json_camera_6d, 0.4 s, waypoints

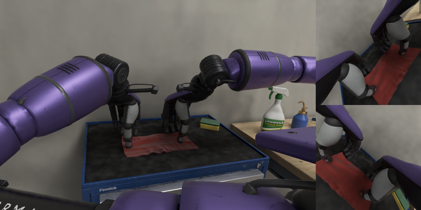R 73 123 911, -8 95 30, -46 -30 83, 64, tips 26 37 218, 37 129 220, 7 126 219, -22 127 213, -48 130 191. L -111 131 857, -1 95 32, -5 32 -95, 68, tips 26 -35 218, 37 -129 219, 7 -129 219, -22 -130 213, -48 -133 191. Camera 431, 5 -95 -32
{"right": {"position": [0.073, 0.123, 0.911], "rotation": [-0.882, 0.070, -0.465, -0.463, -0.303, 0.833], "gripper": 0.064, "thumb": [0.026, 0.037, 0.218], "index": [0.037, 0.129, 0.220], "middle": [0.007, 0.126, 0.219], "ring": [-0.022, 0.127, 0.213], "little": [-0.048, 0.130, 0.191]}, "left": {"position": [-0.111, 0.131, 0.857], "rotation": [0.998, 0.031, -0.047, -0.054, 0.321, -0.945], "gripper": 0.068, "thumb": [0.026, -0.035, 0.218], "index": [0.037, -0.129, 0.219], "middle": [0.007, -0.129, 0.219], "ring": [-0.022, -0.130, 0.213], "little": [-0.048, -0.133, 0.191]}}

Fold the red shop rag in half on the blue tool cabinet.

{"right": {"position": [0.073, 0.127, 0.911], "rotation": [-0.882, 0.070, -0.465, -0.464, -0.298, 0.834], "gripper": 0.064, "thumb": [0.026, 0.038, 0.217], "index": [0.037, 0.129, 0.219], "middle": [0.007, 0.127, 0.219], "ring": [-0.022, 0.127, 0.213], "little": [-0.048, 0.130, 0.191]}, "left": {"position": [-0.112, 0.135, 0.856], "rotation": [0.998, 0.031, -0.048, -0.056, 0.323, -0.945], "gripper": 0.071, "thumb": [0.025, -0.033, 0.218], "index": [0.037, -0.129, 0.219], "middle": [0.007, -0.129, 0.219], "ring": [-0.022, -0.130, 0.213], "little": [-0.048, -0.133, 0.191]}}
